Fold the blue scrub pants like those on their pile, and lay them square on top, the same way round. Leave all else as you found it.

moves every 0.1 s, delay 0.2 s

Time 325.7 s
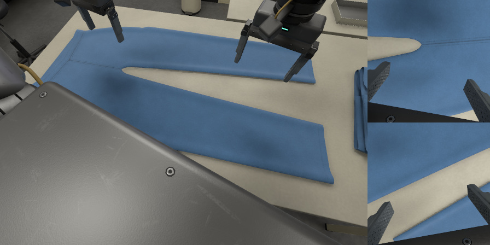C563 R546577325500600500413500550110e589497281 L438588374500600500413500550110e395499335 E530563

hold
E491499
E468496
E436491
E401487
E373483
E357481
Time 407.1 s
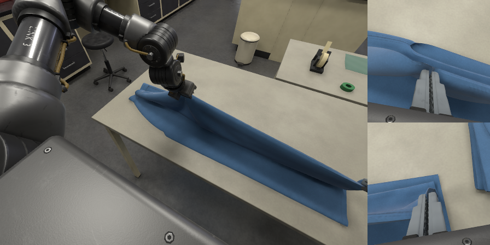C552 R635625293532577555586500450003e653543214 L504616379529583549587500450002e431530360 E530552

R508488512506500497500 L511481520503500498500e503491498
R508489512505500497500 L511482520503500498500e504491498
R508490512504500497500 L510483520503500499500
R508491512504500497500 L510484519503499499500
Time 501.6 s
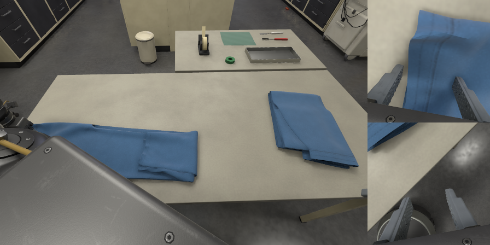C552 R633625281513597522587499450050e651535217 L338656348507600500600493502074e358546305 E530552

L502503500500500498500
L504502500500500498494
L505502500
L506502500500500498495
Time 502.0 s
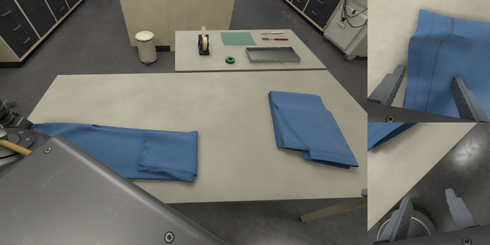C552 R633625281513597522587499450050e651535217 L338656348508600500600492502063e358546305 E530552

L506502501
L506502501500500498495
L506502501
L505502501500500498495
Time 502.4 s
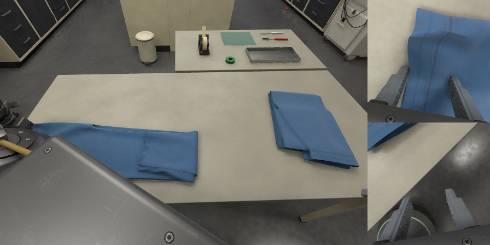C552 R633625281513597522587499450050e651535217 L340656348509600500600491502054e358546304 E530552

L506502501
L505502501500501497495
L506502501
L505502501500500498495
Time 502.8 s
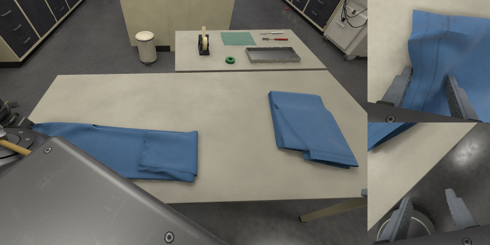C552 R633625281513597522587499450050e651535217 L341656348510599500599490502045e358546304 E530552

L506502501
L505502501500500498495
L505502501
L504502500500500499495
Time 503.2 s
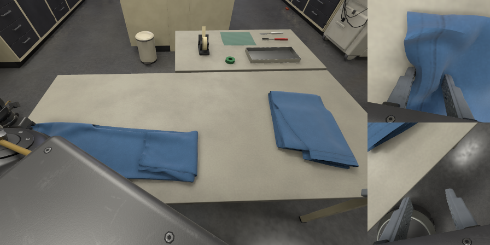C552 R633625281513597522587499450050e651535217 L342656348512599500599488502036e358546304 E530552

L505502500500500499500
L504502500500500499495
L504502501
L503502500500500499495
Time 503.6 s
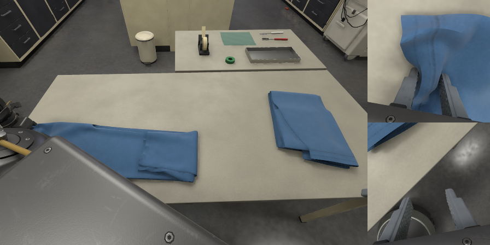C552 R633625281513597522587499450050e651535217 L343656348513599500599487502026e358546304 E530552

L503502500
L502502500500500499495
L503502500
L503502500499500499495
